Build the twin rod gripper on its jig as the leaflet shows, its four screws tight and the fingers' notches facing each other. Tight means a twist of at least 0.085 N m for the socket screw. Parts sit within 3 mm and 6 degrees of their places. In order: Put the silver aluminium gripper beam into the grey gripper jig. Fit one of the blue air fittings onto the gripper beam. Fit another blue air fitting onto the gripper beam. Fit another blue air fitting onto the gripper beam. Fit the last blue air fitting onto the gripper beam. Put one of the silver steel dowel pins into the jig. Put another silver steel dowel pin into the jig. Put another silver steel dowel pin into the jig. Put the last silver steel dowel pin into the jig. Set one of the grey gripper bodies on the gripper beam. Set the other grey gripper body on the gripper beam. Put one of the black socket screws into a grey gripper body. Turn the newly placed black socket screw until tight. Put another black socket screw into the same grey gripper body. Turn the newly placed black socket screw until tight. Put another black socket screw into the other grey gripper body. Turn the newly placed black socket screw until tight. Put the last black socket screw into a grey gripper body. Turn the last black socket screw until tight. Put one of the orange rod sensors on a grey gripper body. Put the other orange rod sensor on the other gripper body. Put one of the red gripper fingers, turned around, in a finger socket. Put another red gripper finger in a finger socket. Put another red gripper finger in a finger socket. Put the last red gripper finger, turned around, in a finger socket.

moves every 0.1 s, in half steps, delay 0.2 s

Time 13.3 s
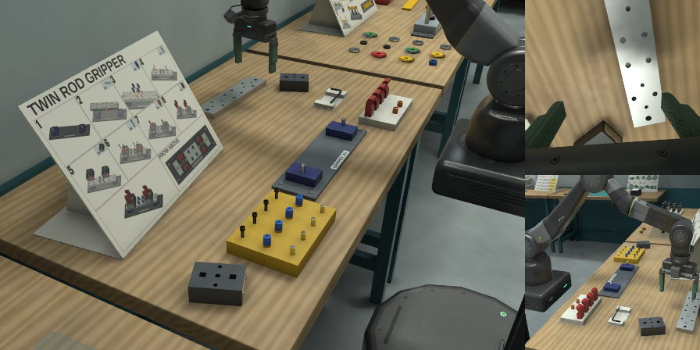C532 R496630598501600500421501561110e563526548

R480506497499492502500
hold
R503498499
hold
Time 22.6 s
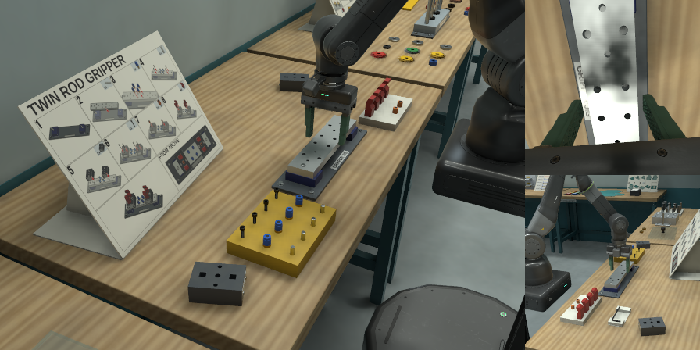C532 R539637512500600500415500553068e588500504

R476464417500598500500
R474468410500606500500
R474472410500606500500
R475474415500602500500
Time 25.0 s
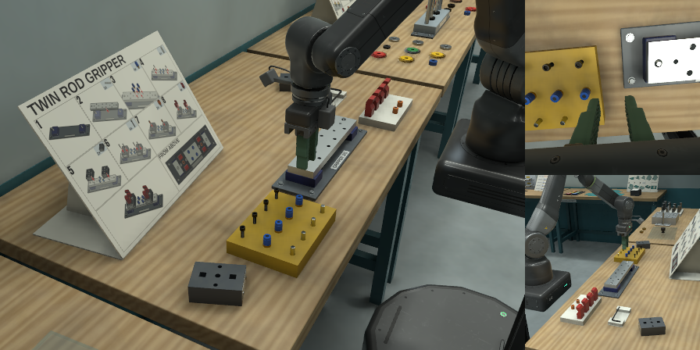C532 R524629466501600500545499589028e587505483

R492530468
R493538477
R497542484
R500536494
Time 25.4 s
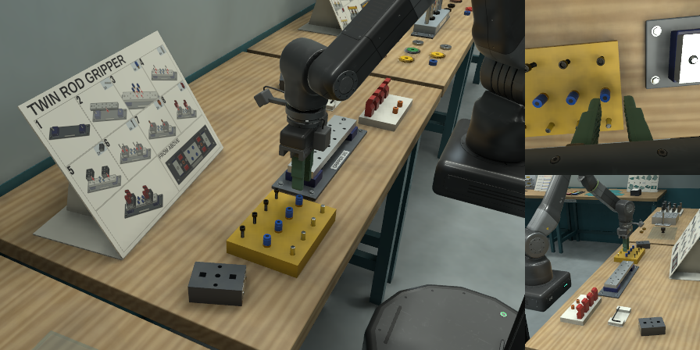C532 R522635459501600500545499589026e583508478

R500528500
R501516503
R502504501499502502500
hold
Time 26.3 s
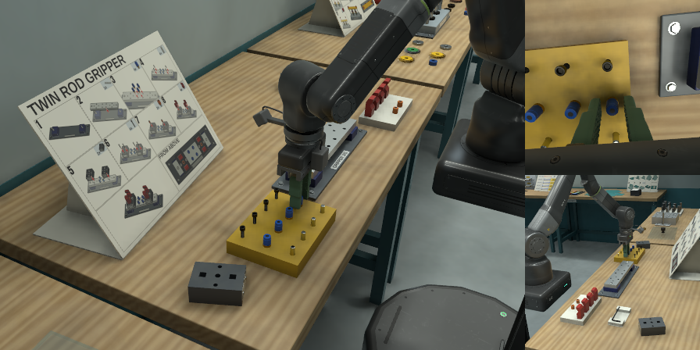C532 R521643458500600500546500589026e579513475

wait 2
R502496501
R502482501
R504466506
R509458529
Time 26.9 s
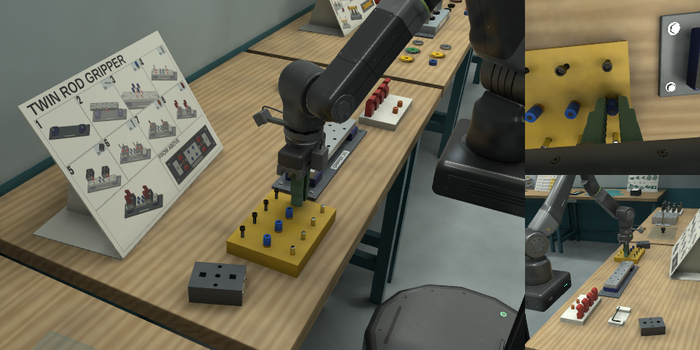C532 R521642458500600500546500589013e579512475

R513458555
R517462584
R523470603
R525476610
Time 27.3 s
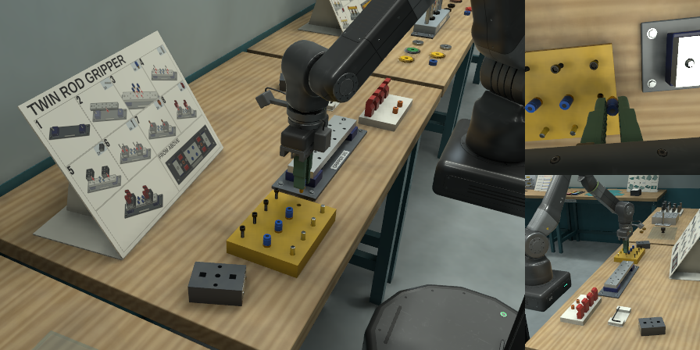C532 R523634464500600500546500589013e584507480

R524482612
R524490612
R525496610
R523506599
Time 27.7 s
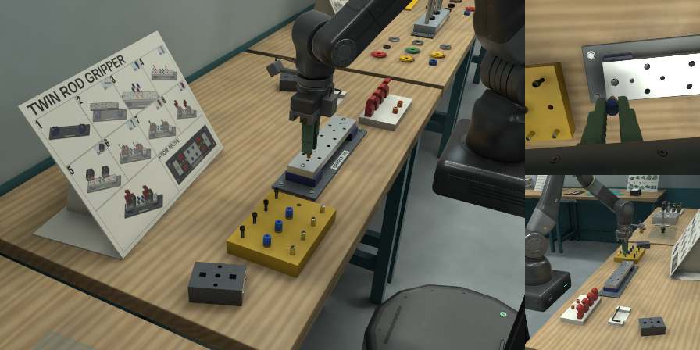C532 R528629487500600499546501589013e589501493

R520514583
R511522553
R505526523500498500500
R502518505
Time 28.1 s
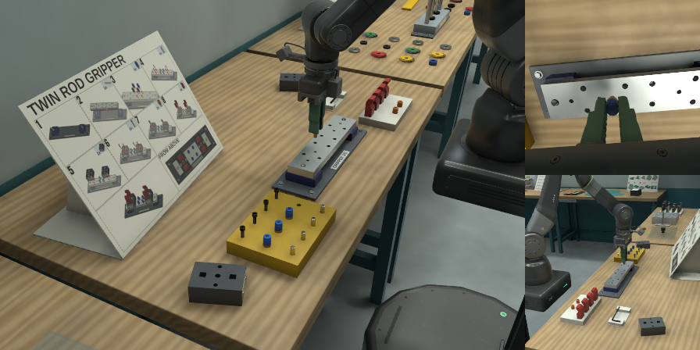C532 R533631510500600500546500589013e589499504

hold
hold
hold
hold
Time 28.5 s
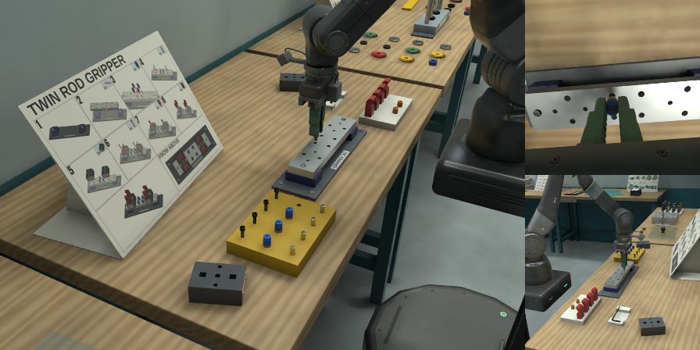C532 R533634512500600500545500589013e587500504

R502502501
R501506503
R501508503
R502506501
R503504499
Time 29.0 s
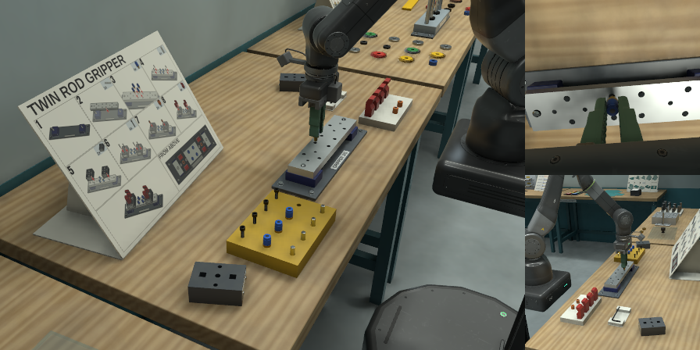C532 R533635512500600500546500589013e587501504

R502504501
R502506501
R502506501
hold
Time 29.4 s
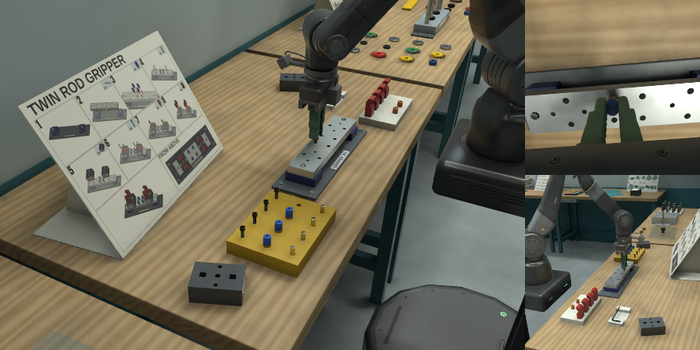C532 R533636512500600499546501589013e585501504

hold
hold
R502504501
R502508501
R501512503
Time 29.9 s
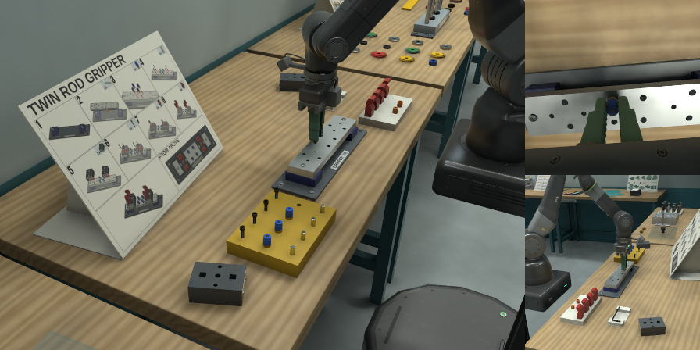C532 R533637512500600500546500589013e585502503

R501514503
R501520503
R502524501
hold
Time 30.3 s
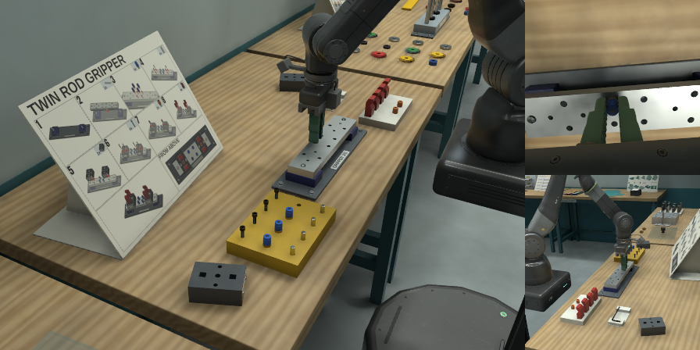C532 R533638512500600499545501589013e583502503

hold
hold
R503512503
R503504503
R503500503
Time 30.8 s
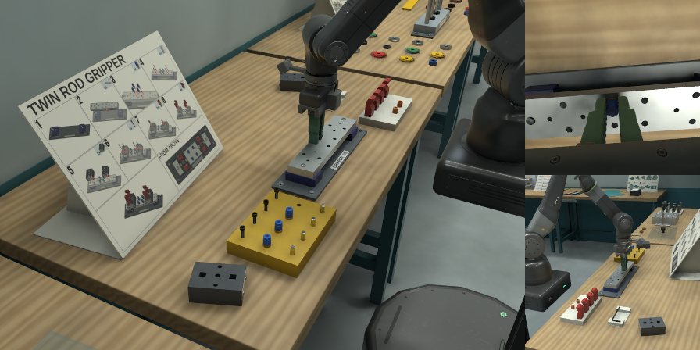C532 R533639511499600499545501589013e583503503

R501496503
R502494501
hold
hold
R504494501500502500513
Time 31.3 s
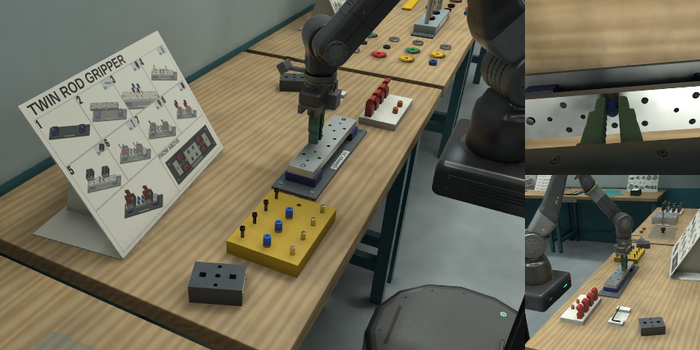C532 R533639512500600500546501589013e584502503

hold
hold
hold
R502490501
R500472500
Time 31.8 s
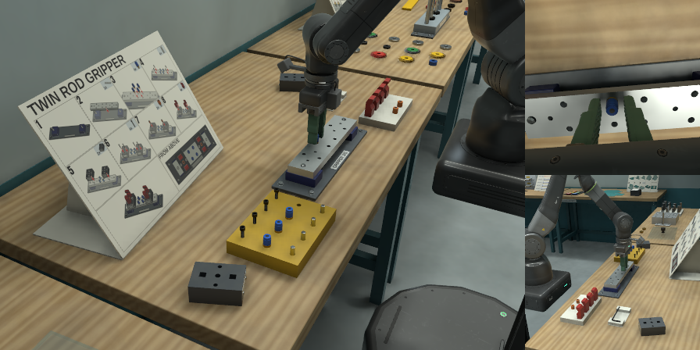C532 R534638512500600500546501589026e584502503

R497460484
R492458455
R483468422
R475480396
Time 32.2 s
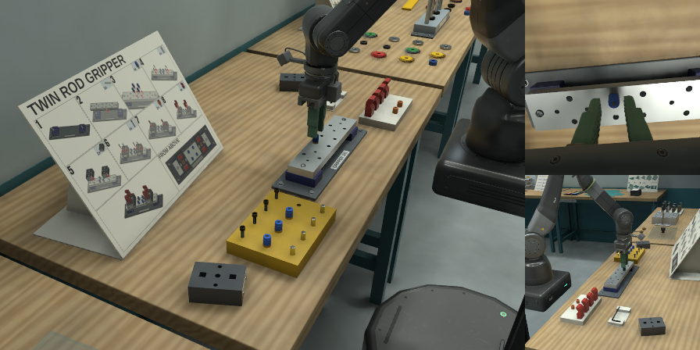C532 R533633510500600500546501589026e588500503

R470492384
R472500380
R472506380
R471510382
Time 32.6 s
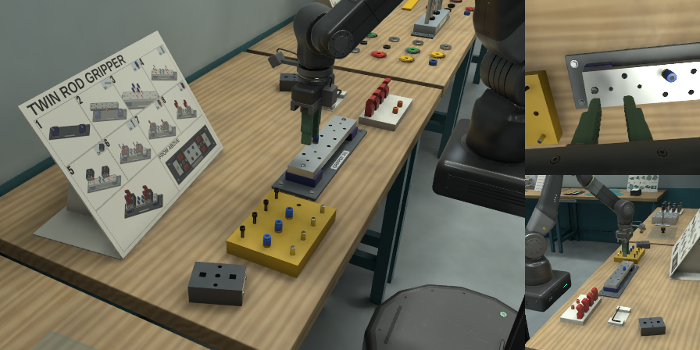C532 R527628489500600500546500589026e589500494

R470518384
R474526387
R479534408
R487542440
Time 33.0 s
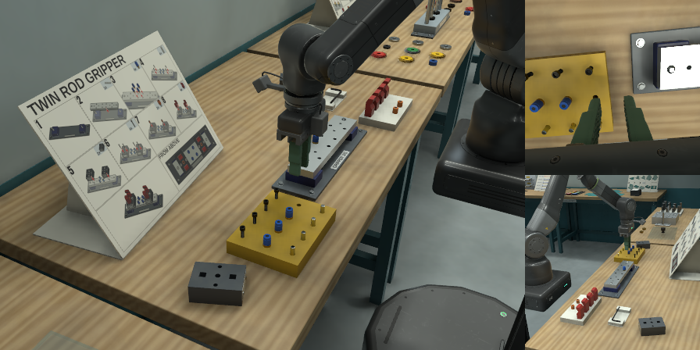C532 R520631459500600500546500589026e582509477

R493542472
R497538490
R500526500
R501510503
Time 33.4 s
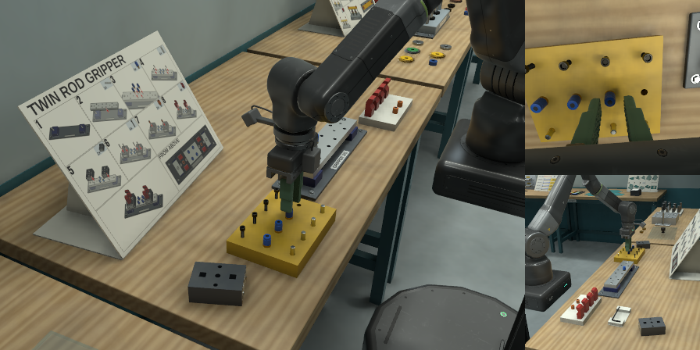C532 R516640447500600500546500589026e577516470

hold
hold
R502500501
hold
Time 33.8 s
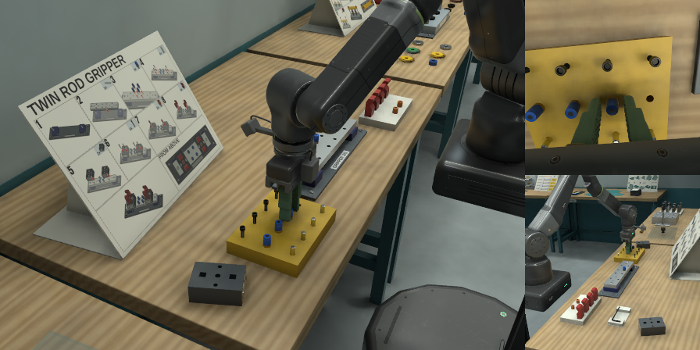C532 R516642448500600500546500589026e577517470

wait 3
R502500501500500500474
hold
R502498501
hold
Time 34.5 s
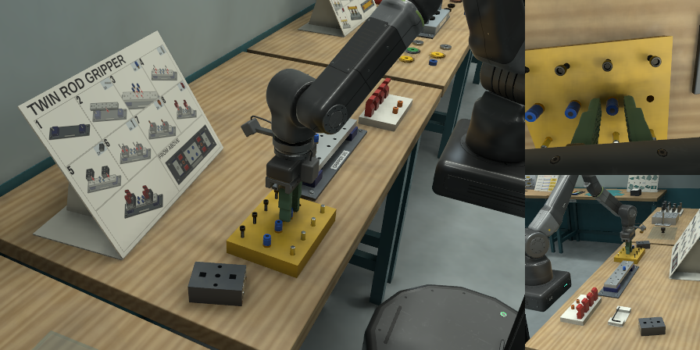C532 R516643447500600500546500589024e576517470

hold
hold
R502488501
R501470503
R507454522
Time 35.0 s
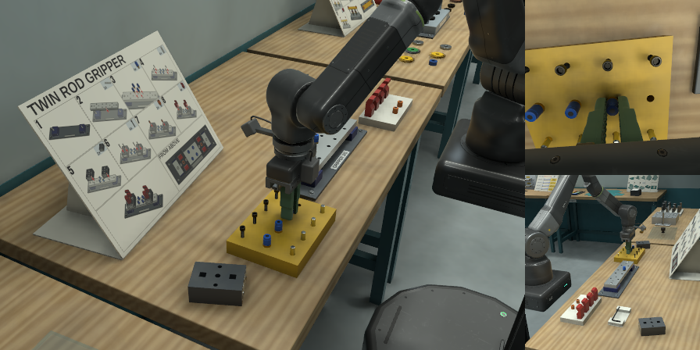C532 R516643447500600500546500589013e577516470

R516448552
R525452581
R530460602
R533468613
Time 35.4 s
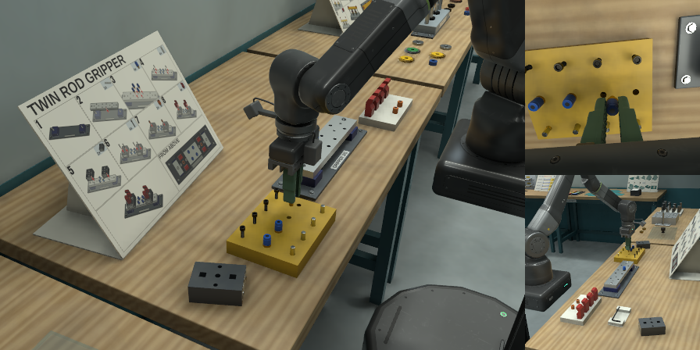C532 R519633455500600499546501589013e583508478

R535476618
R535482618
R535488620
R535494620
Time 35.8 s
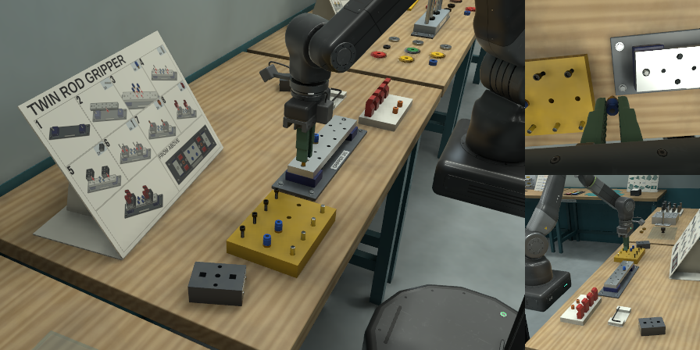C532 R526627480500600499546501589013e590500492

R535500620
R532510615
R531522606
R524530578
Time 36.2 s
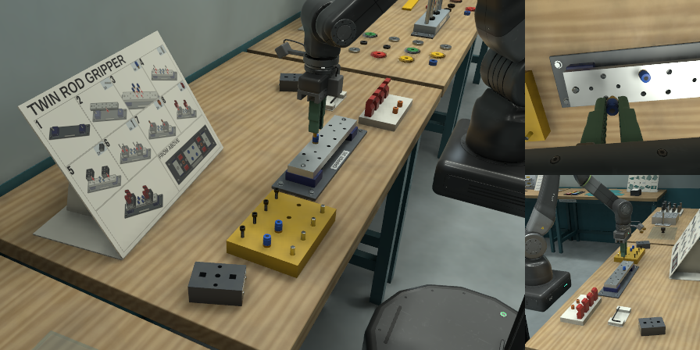C532 R534626506500600499546501589013e594497504

R513536543
R505532517503498499500
hold
hold
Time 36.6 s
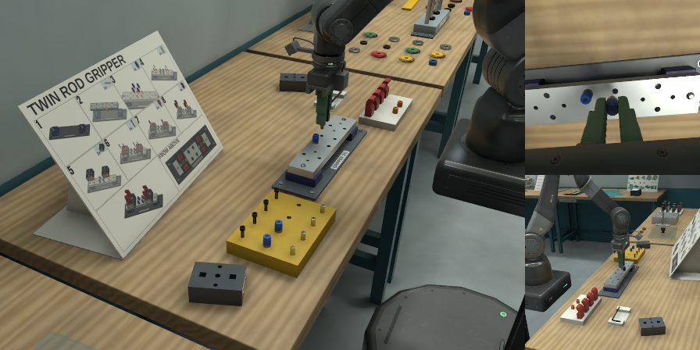C532 R538633520500600499546500589013e589499508

hold
hold
R503504499
R503506499
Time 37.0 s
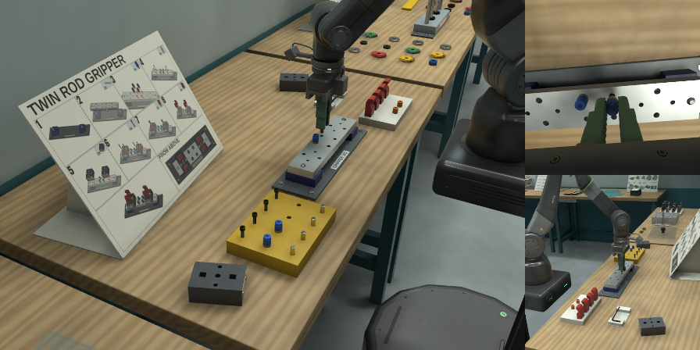C532 R538634520500600500546500589013e589499508

R503506499
R502506501
R502506501
R502504501
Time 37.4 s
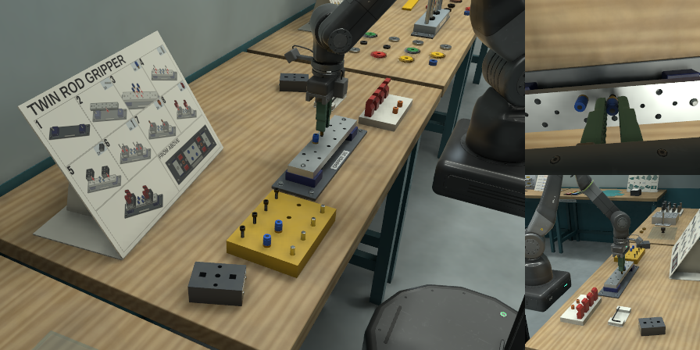C532 R538636520500600500546500589013e588500508

R502504501
R502504501
R502504501
hold
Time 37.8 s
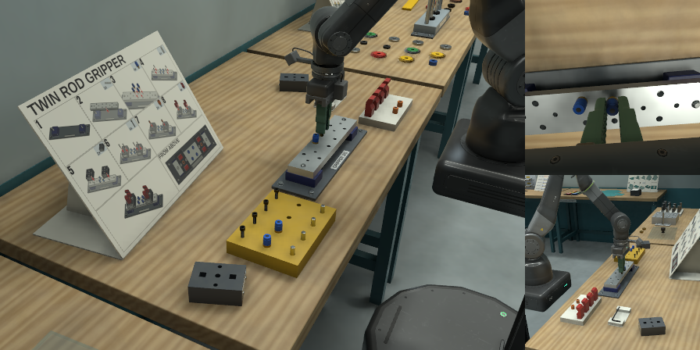C532 R538637520500600500546500589013e587500508

hold
hold
R502502501
R502506501
R502512501
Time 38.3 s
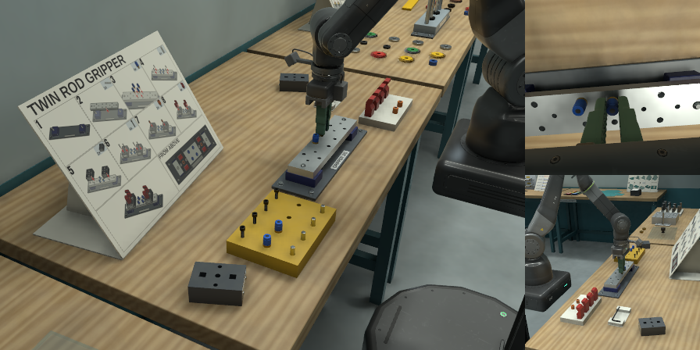C532 R538637520500600500546500589013e586501507

R502514501
R502518501
R502524501
hold
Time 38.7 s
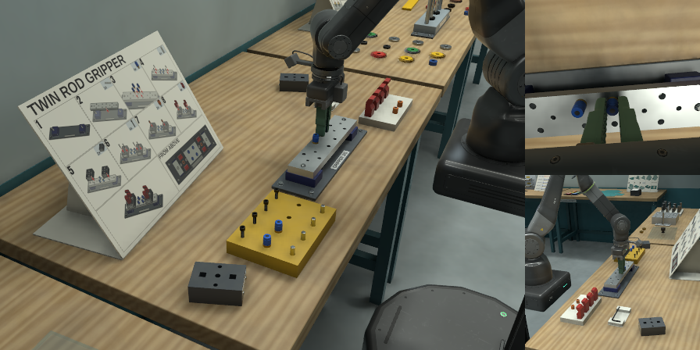C532 R538638520500600500546500589013e585501507

hold
hold
R502512501
R502506501
R502500501
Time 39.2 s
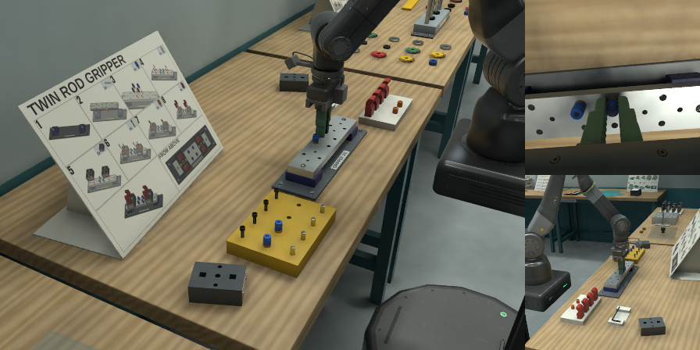C532 R538639520500600500546500589013e584502507

R502496501
hold
hold
R502496501500500500513
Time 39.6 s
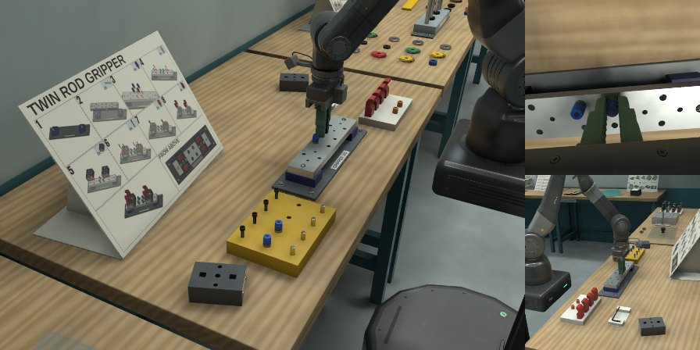C532 R538639520500600500546500589013e585501507

hold
hold
hold
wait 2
R502490501
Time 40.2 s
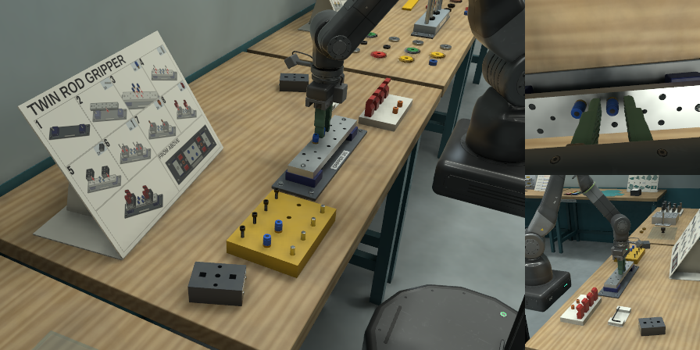C532 R538638520500600500546500589026e585501507

R502472501
R498458487
R490454461
R481460432
R473470408
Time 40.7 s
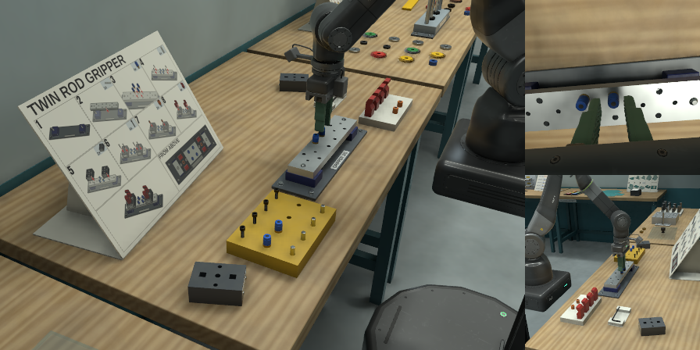C532 R537632517500600500546500589026e592498506

R467482393
R467490389
R467496389
R465500388
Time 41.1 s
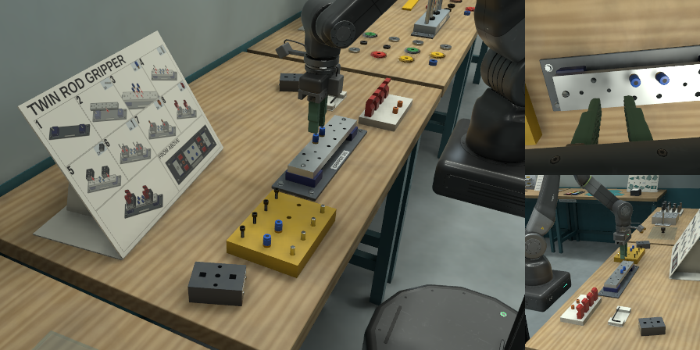C532 R530626497500600500546499589026e592499497

R467504389
R467506389
R467510389
R467516389
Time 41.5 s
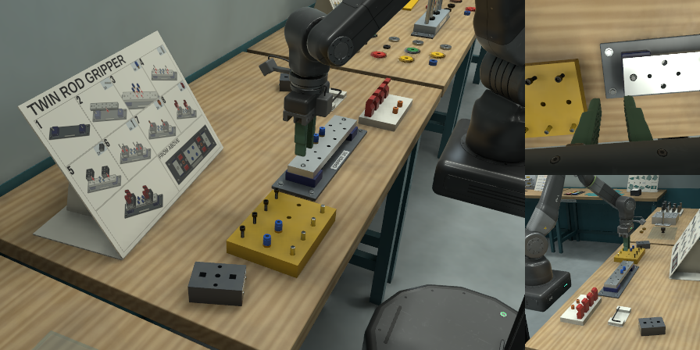C532 R522626472500600501546499589026e586504485

R467524393
R469530400
R477538420
R485544450
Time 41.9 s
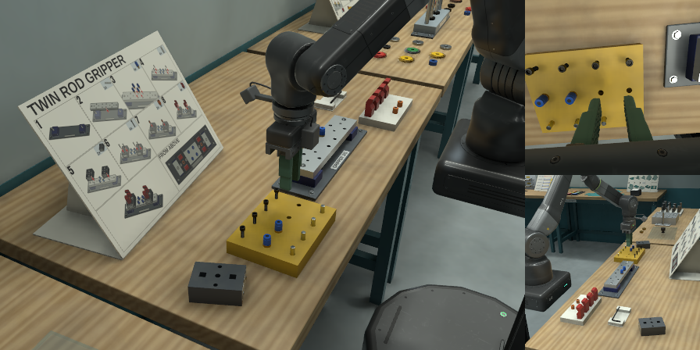C532 R514631447501600500546499589026e579514471

R493544478
R499538496
R502524501
hold
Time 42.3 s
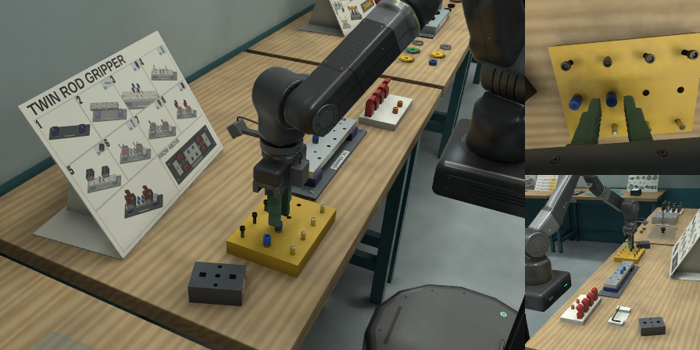C532 R511640437501600500546499589026e575521465

hold
R502500501
R502500501
R502498501500500500474
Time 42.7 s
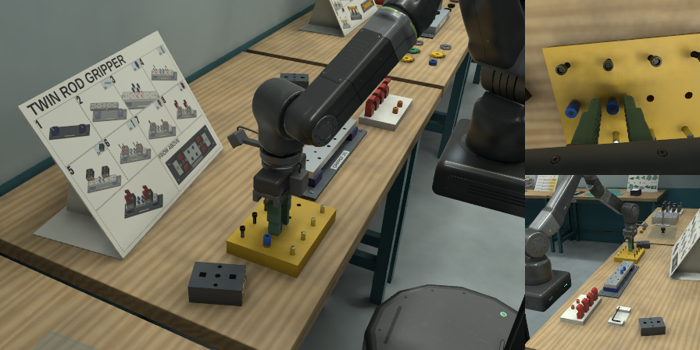C532 R511643437500600500546500589026e574521465

R501498503
hold
hold
hold
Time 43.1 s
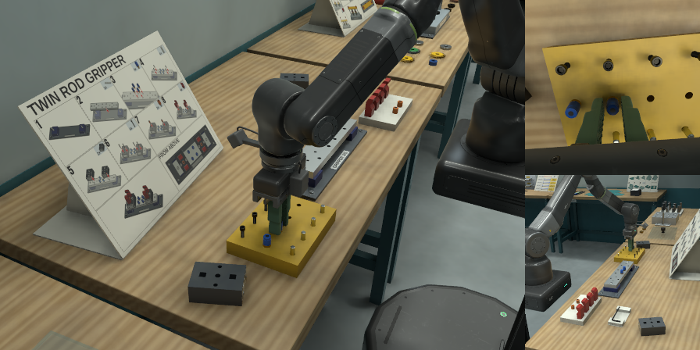C532 R511643437500600500546500589013e574522465

hold
R502488501
R504470501
R510454520
R520448551
R534454579
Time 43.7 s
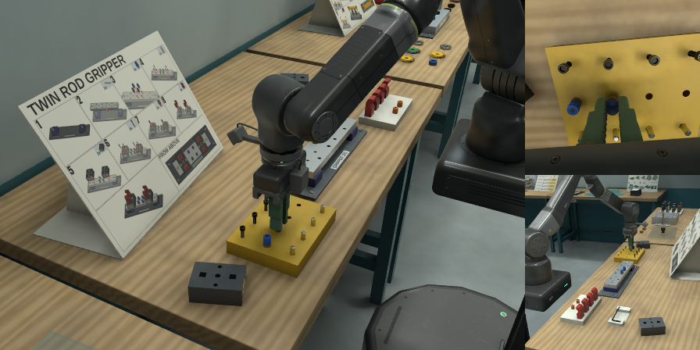C532 R512639438500600500546500589013e577518467

R542462599
R546470611
R547478614
R547484614
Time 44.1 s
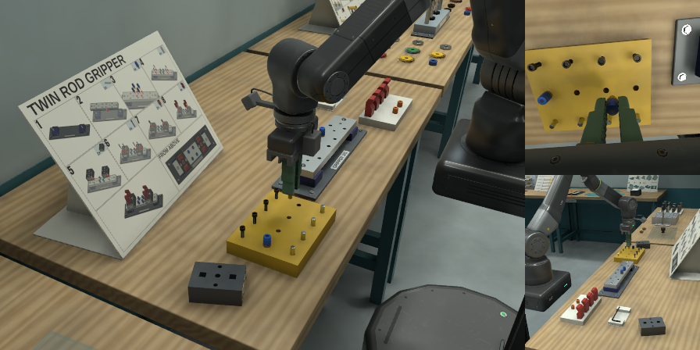C532 R519629456500600499546501589013e585506480

R547490614
R548494616502500501500
R548500616
R547508609
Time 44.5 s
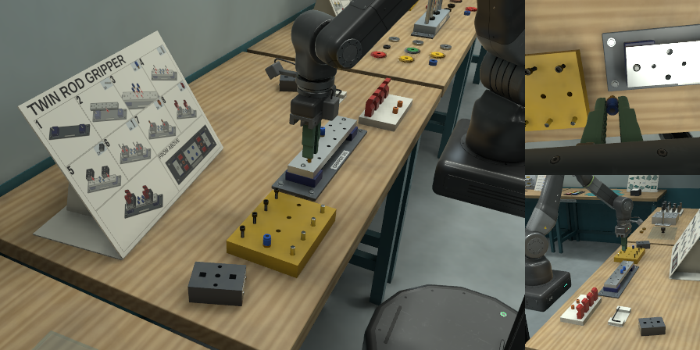C532 R530626481500600499546501589013e593499493

R542518599
R531526576
R517534542
R507528515
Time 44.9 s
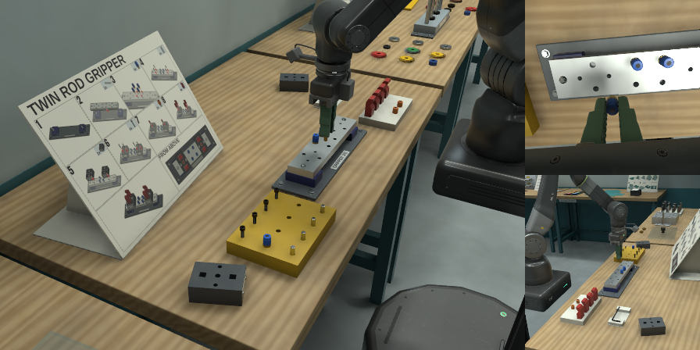C532 R539629504500600499546501589013e595497502

R503512503
R502502501
hold
hold
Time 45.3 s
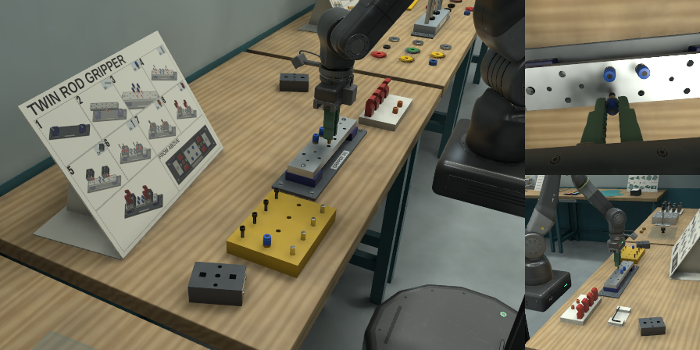C532 R541634508500600500546500589013e592498502

R502502501
R502506501
R502508501
R502506501
R502504501
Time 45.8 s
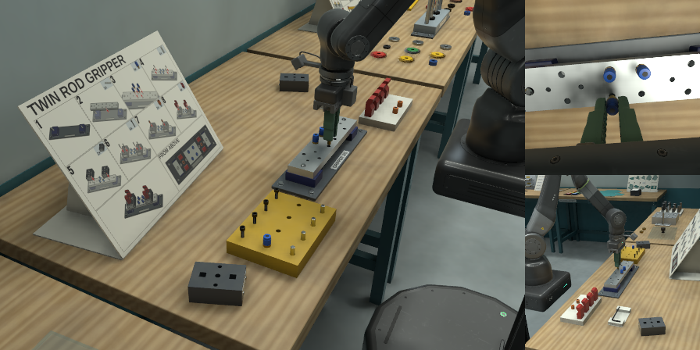C532 R541635508500600500546500589013e591499502

R502504501
R502506501
R502506501
hold
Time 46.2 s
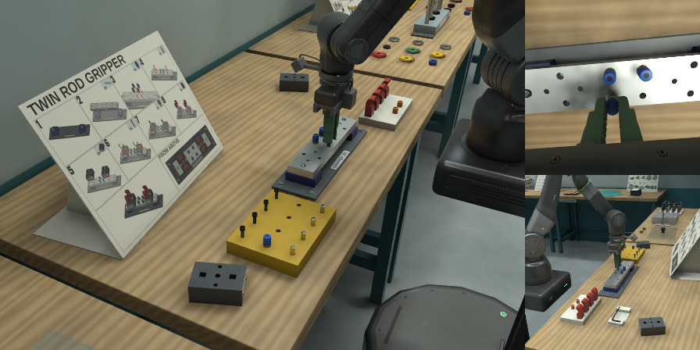C532 R541636508500600500546500589013e590499501

hold
hold
R502502501
R502508501
R502512501
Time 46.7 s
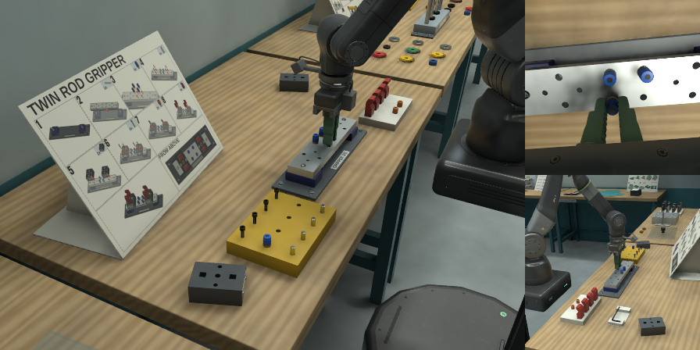C532 R541637508500600500546500589013e589500501

R502514501
R502520501
R502524501
R502522501
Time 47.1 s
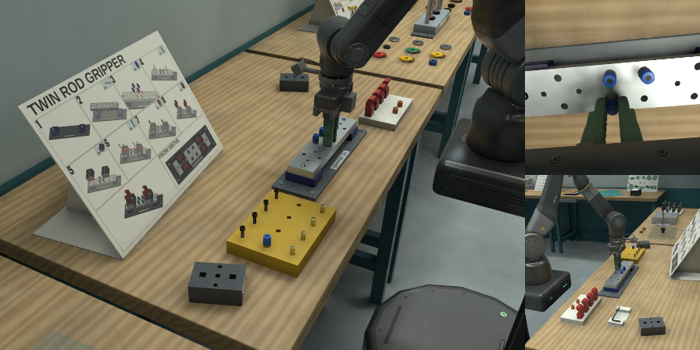C532 R541638508500600500546500589013e588500501

R502520501
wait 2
R502512501
R502506501
R502500501
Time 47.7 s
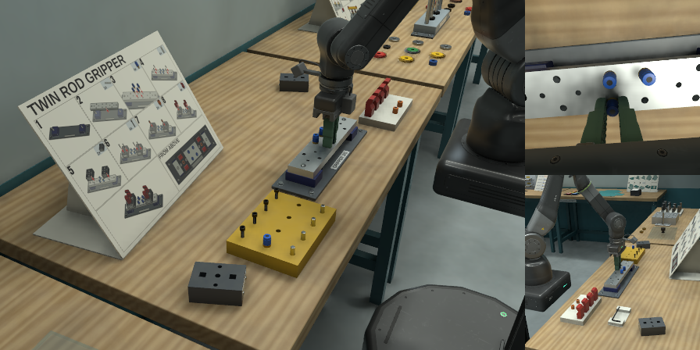C532 R541639508499600500546500589013e587501501

R502496501
hold
hold
R502496501500500500513
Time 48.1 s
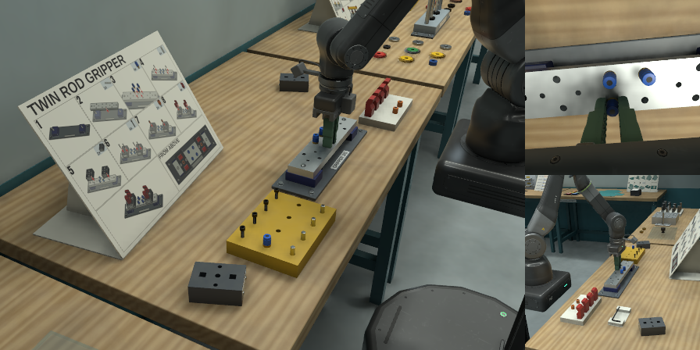C532 R541639508500600500546500589013e588500501

hold
hold
hold
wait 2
R502488501
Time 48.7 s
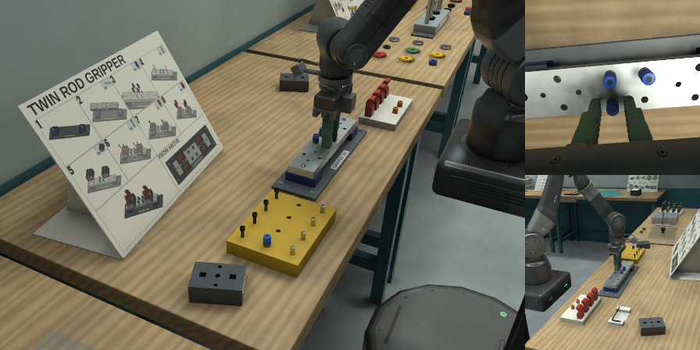C532 R541638508500600500546500589026e588500501

R502470501
R496458488
R487456464
R474462434
